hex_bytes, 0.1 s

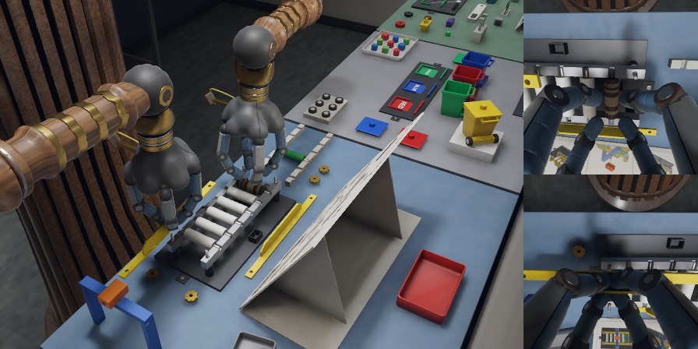R -193 707 735, 0 100 0, 97 0 22, 5, tips 0 -12 178, 12 -1 178, -1 12 178, -12 1 178. L -41 729 904, -6 99 -8, -23 7 97, 36, tips 0 28 179, 28 0 179, 0 -28 179, -28 0 179. Base. Camera 827, -2 63 77, 100 3 0

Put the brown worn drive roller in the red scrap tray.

800800800800800800FFF80080080080080080080080080080080080080480F8717FE80481AD0D800800800800800800800800800800800800800800800
